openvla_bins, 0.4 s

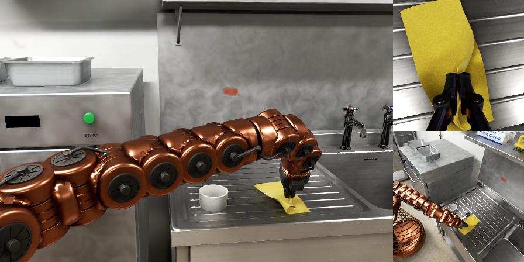R 274 180 998, 10 62 78, 100 -8 -6, 3. Camera 481, 0 -96 -27

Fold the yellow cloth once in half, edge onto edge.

134 132 122 131 153 146 71
